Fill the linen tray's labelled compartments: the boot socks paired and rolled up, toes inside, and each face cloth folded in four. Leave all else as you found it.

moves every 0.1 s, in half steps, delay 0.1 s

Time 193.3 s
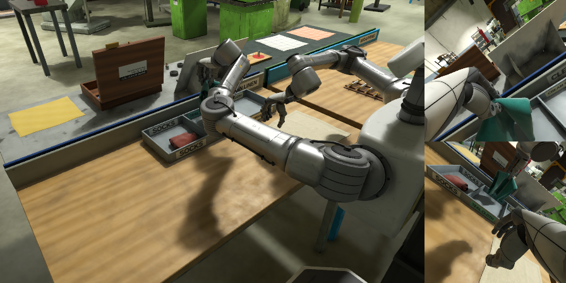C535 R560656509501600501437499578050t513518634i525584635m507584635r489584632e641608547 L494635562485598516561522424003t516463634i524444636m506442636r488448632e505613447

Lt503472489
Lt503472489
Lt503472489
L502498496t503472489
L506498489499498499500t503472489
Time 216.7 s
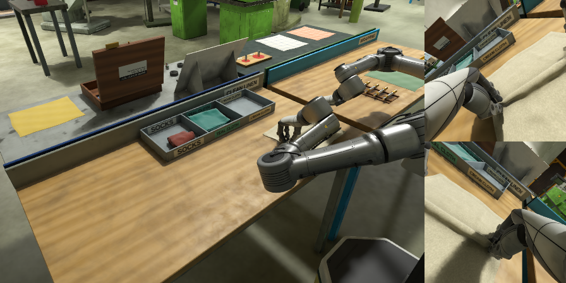C535 R622681550501600501436500577001t516538635i524555636m506556636r489552632e704624589 L579681514497600501565503424003t516463635i525444636m506444636r488449632e547645420

R503496500t503525491 Lt503477492
Rt503524491 Lt502477492
Rt503525491 Lt502477492
Rt503525491 Lt502477492
Rt503525491 Lt502477492
Rt503525491 Lt502477492
Rt503525491 Lt502477492
Rt503525491 Lt503477491
Rt503525491 Lt503477491
Rt503525491 Lt503477491
R500498500t503525491 L503498500t502477492
R501492501t503525491 L501492501t502477492
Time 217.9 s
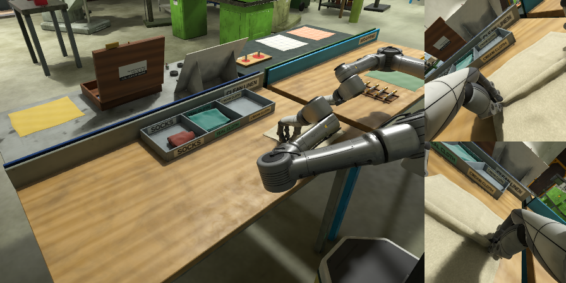C535 R622681550501600501436500577001t516538635i524554636m507556636r489552632e704624589 L579681513497600501565503424001t516462635i526445635m506444636r488449632e547645420

R501486501t503525491 L501486501t502477492
R501480501t503525491 L499480501t502477491m500509496
R500478500t503525491 L499476501t503477491
R499476501t503525491 L499474501t503477492m499509496
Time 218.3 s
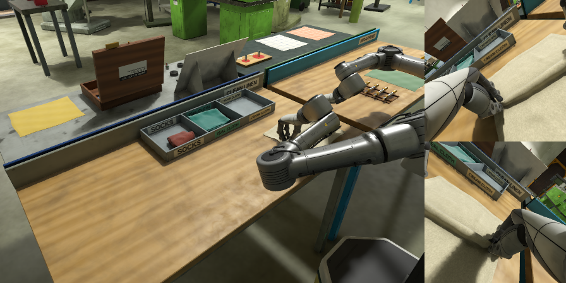C535 R622679550501600501436500577001t516538635i524554636m507556636r489552632e704622589 L579679514497600501565503424001t516462635i526445635m507444636r488449632e546644421

R499474501t503525491 L498474504t502477492i497511496e493478507
R498472504t503525491 L498472504t502477492
R498470504t503525491 L497470506t503477492
R497468506t503525491 L497468506t503477491i496512495
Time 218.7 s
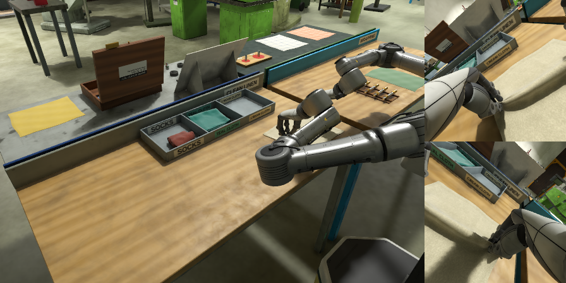C535 R622674551501600501436500577001t516538635i524554636m507556636r489552632e704619589 L578674515497600501565503424001t516462635i526445636m506444636r488449632e545640422

R496468507t503525491e500492500 L496466504t503476491
R496468507t503525491 L496466504t503476491
R497466506t503525491 L497464506t503477492m500510496
R496464504t503525491 L497464506t503477492
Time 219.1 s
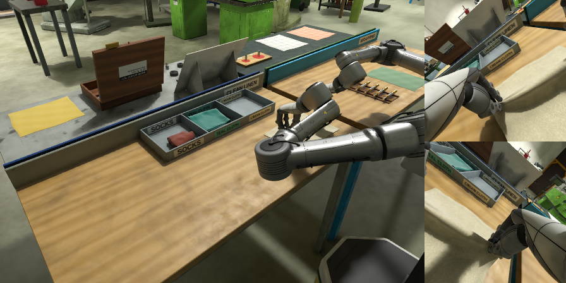C535 R620667552501600501436500577001t516539635i524554636m507556636r489552632e704616589 L577667516497600501565503424001t516462635i524445636m506444636r488449632e544635424

R496464504t503525491 L494462505t503477492
R493464507t503525491 L494462508t503476491
R491462511t503525491 L493462510t503476491i498513495
R491462514t503525491 L491462514501500501500t503476491
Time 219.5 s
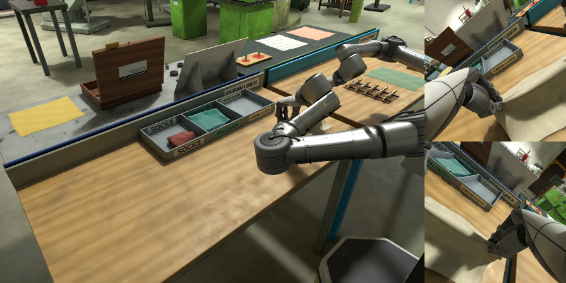C535 R619660553501600501436500577001t516539635i524554636m507556636r489552632e704612589 L575660517497600501565503424001t516462635i524445636m508445637r488449632e543631426

R490462515501500501500t503525491 L488462514t503476491
R487462515t503525491 L487462515t503476491m498510495
R487466515501500501500t503525491 L485464517501500501500t503475491
R484472518t503525491 L487470518t503475491
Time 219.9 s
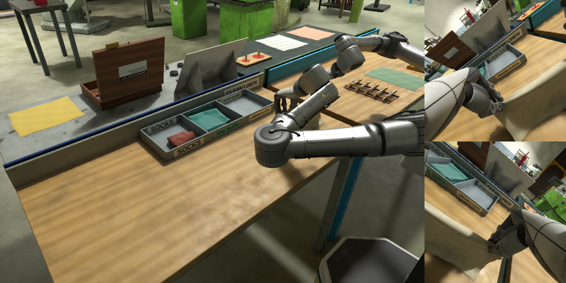C535 R616653557500600502436499577001t516539635i524555636m507556636r489552632e703607589 L573652520497600501565503424000t516462635i526447635m507445637r488449632e543626428

R485478519501500501500t503525491 L487478518t503475491
R484484521t503525491 L485484519501502501500t503475491
R484486521501500501500t503525491 L484488518t503475491
R482490519t503525491 L482492519501500501500t503475491
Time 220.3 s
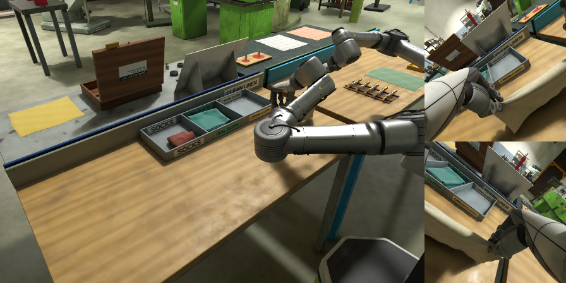C535 R613648561500600502436498577001t516539635i524555636m507556636r489552632e703605589 L569648525496600502565504424000t516462635i526447635m507445637r488449632e543624430

R482492519501500501500t503525491 L481492521t503475491e500496508
R484494521t503525491 L482494522t503475491e501494513
R482494522501500501500t503525491 L482494522501500501500t503475491
R482494522t503525491 L481496521t503475491
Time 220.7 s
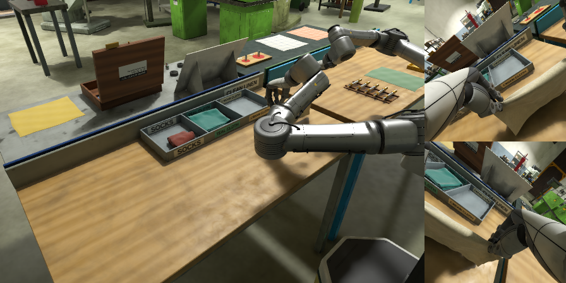C535 R609647565500600503436498577001t516539635i524555636m507556636r489552632e702604588 L565647529496600502565505424000t516462635i526447635m507445637r488449632e543623432

R482496522501500501500t503525491 L482496519t503475491
R482496522t503525491 L484496521501500501500t503475491
R484498521t503525491 L485496519t503475491
R487496518501500501500t503525491 L484496518t503475491
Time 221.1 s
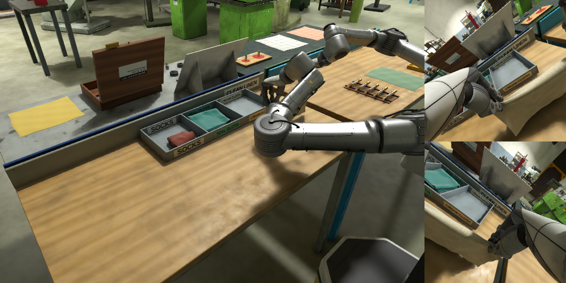C535 R604646570500600503436497577001t516539635i524555636m507556636r489552632e700604588 L561646534496600503565505424000t516462635i526447636m507444637r488449632e543622434

R488496517t503525491 L485496517t503475491
R487496515t503525491 L487496515503500500500t503475491
R490498512t503525491 L490498512t503475491
R496500507t503525491 L496498507501500501500t503475491
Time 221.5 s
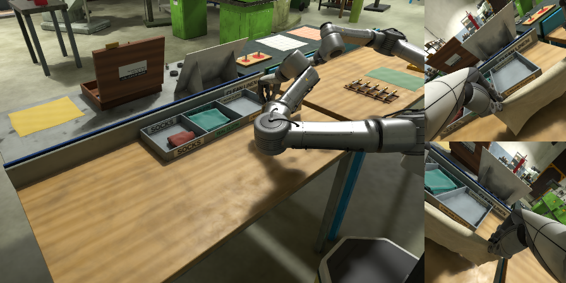C535 R601646574499600504436497577001t516539635i524555636m507556636r489552632e699604588 L558646538495600503565506424000t516462635i526447636m507444637r488449632e544623436

Rt503525491 Lt503475491
Rt503525491 Lt503475491i495512495
Rt503525491 L503498497t503475491
Rt503525491 Lt503475491
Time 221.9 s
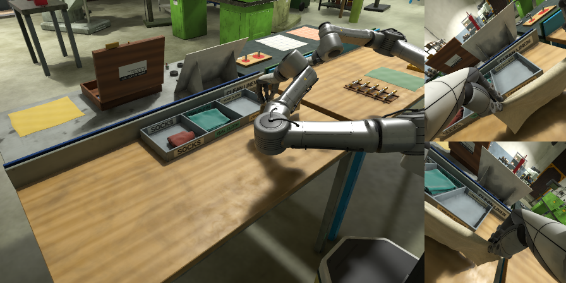C535 R600646575499600504436497577001t516539635i524555636m507556636r489552632e699604588 L557646539495600504565506424000t516461635i526446636m507444637r488449632e544623437

Rt503525491 Lt503476491
Rt503525491 Lt503476491
Rt503525491 Lt503476491
Rt503525491 Lt503476491
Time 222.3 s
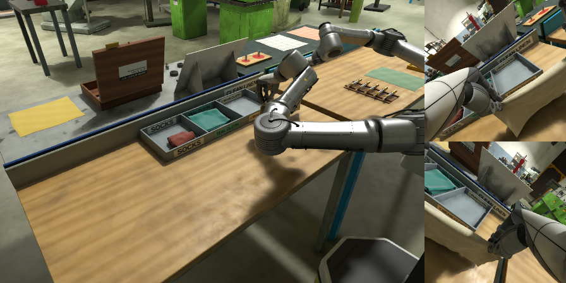C535 R600646575499600504436496577001t516539635i524555636m507556636r489552632e699604588 L557646539495600504565506424000t517461635i524445636m506444637r488449632e544623437

Rt503525491 Lt503476491
Rt503525491 Lt503476491
Rt503525491 Lt503476491
Rt503525491 Lt503476491
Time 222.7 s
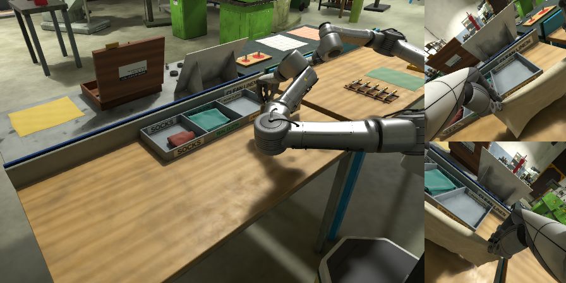C535 R600646575499600504436496577001t516539635i524555636m507556636r489552632e699604588 L557646539495600504565506424000t517461635i524445636m506444637r488449632e544623437

Rt503525491 Lt503476491
Rt503525491 Lt503476491
Rt503525491 Lt503476491
Rt503525491 Lt503476491
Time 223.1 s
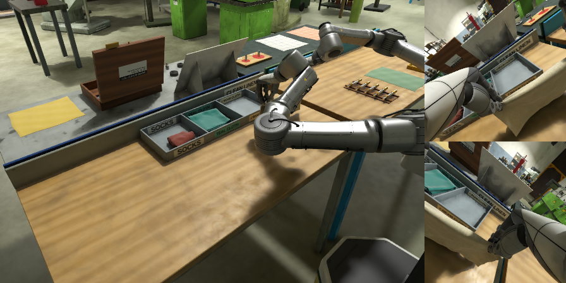C535 R600646575499600504436496577001t516539635i524555636m507556636r489552632e699604588 L557646539495600504565506424000t517461635i524445636m506444637r488449632e544623437

Rt503525491 Lt503476491
Rt503525491 Lt503476491
Rt503525491 Lt503476491
Rt503525491 Lt503476491
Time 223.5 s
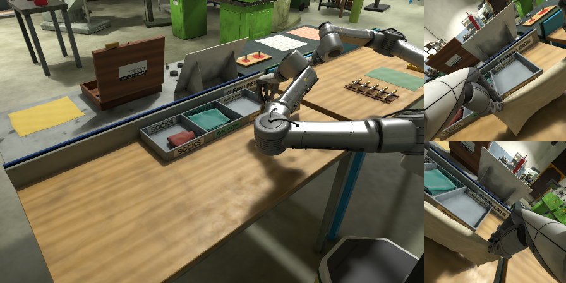C535 R600646575499600504436496577001t516539635i524555636m507556636r489552632e699604588 L557646539495600504565506424000t517461635i524445636m506444637r488449632e544623437

Rt503525491 Lt503476491
Rt503525491 Lt503476491
R501498501t503525491 L499498501t503476491
R494500508t503525491 L493500510t503476491
R488502517t503525491 L488502517t503476491
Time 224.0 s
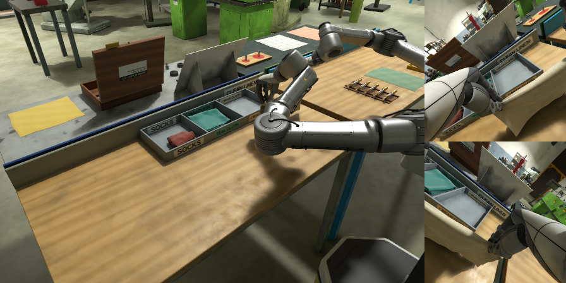C535 R600646575499600504436496577001t516539635i524555636m507556636r489552632e699604588 L556646539495600504565506424000t517461635i524445636m506444637r488449632e544623437

R485506519t503525491 L485506519t503476491
R488508517t503525491 L485508517t503476491
R493512510501500501500t503525491 L491512511t503476491
R500516503t503525491 L500516503t503476491
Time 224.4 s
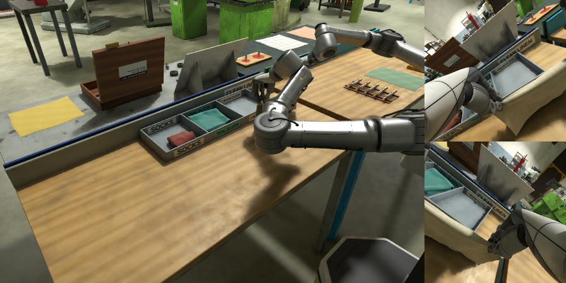C535 R597648579499600504436497577001t516539635i524555636m507557636r489552632e697605587 L553648543495600504565506424000t517461635i524445636m506444637r488449632e544624439

R507522493t503525491 L507522493501500501500t503476491
R513526488503500503500t503525491 L513526485503500503500t503476491
R517530484t503525491e510528505 L516528479t503476491e502516493
R522530482503500503500t503525491 L518530478501500501500t503476491i498514494e499516482
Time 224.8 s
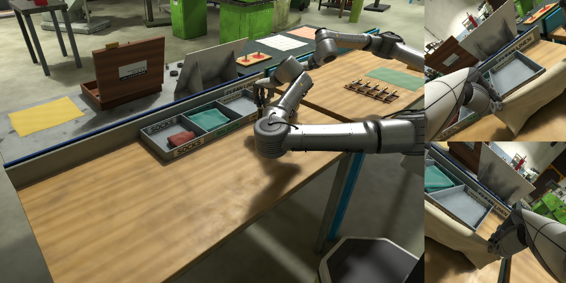C535 R598653578498600505436495576001t516539635i524555636m507557636r489552632e698608588 L554653541494600505565508424000t517461635i524445636m506444637r488449632e544627438

R522530479t503525491 L519528479501500501500t503476491
R522528477501500501500t503525491 L520530478501500501500t503476491
R522528474501500501500t503525491 L523530475501498501500t503476491
R523526475t503525491 L525530474501500501500t503475491i495512495
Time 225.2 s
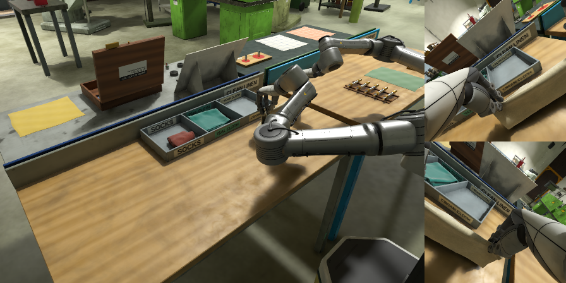C535 R602659574496600506436493576001t516539635i524555636m507557636r489552632e701612588 L558659537493600506565509424000t517461635i527447635m506444637r488449632e544630434

R523528475501500501500t503525491 L525526474503500503500t503475491
R522528474t503525491 L523526472t503476491
R523528472503500500500t503525491 L522528474t503475491
R525528474t503525491 L522528477500500500500t503475491
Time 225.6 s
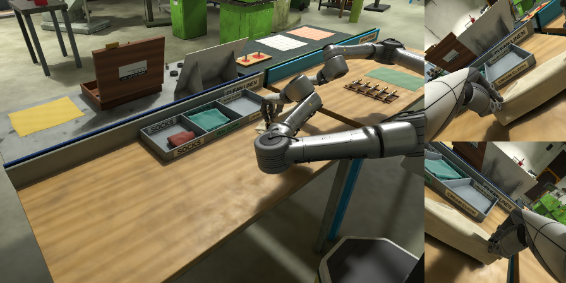C535 R606665569495600507436491576001t517539635i524555636m507557636r489552632e702615589 L562665532491599508565511425000t517461635i526447635m506444637r488449632e545635430

R523526478t503525491 L520526478t503475491
R522524479500500500500t503525491 L522524479501500501500t503475491
R519524479t503525491 L522524479t503475491
R519524479t503525491 L522522479t503475491
